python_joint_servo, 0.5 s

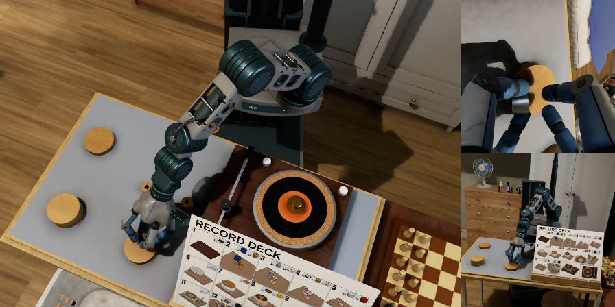R joints -41 90 41 96 -9 7 34, 600 -288 820, 50 -33 -80, 8 -90 42, 31, tips 0 -29 156, 20 0 153, 0 20 153, -30 0 157. Torso joints 527. Base. Camera 950 -46 2053, -45 -2 -89, -7 100 1
arm.servo_j([-0.718, 1.578, 0.716, 1.671, -0.165, 0.129, 0.588])
arm.gripper.move(0.031)
arm.move_thumb(0.000, -0.029, 0.156)
arm.move_index(0.020, 0.000, 0.153)
arm.move_middle(0.000, 0.020, 0.153)
arm.move_ring(-0.030, 0.000, 0.157)
torso.move(0.527)
base.move(0.000, 0.000, 0.000)

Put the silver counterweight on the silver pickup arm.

arm.servo_j([-0.716, 1.578, 0.714, 1.670, -0.167, 0.132, 0.587])
arm.gripper.move(0.053)
arm.move_thumb(0.000, -0.036, 0.157)
arm.move_index(0.035, 0.000, 0.157)
arm.move_middle(0.000, 0.035, 0.157)
arm.move_ring(-0.036, 0.000, 0.158)
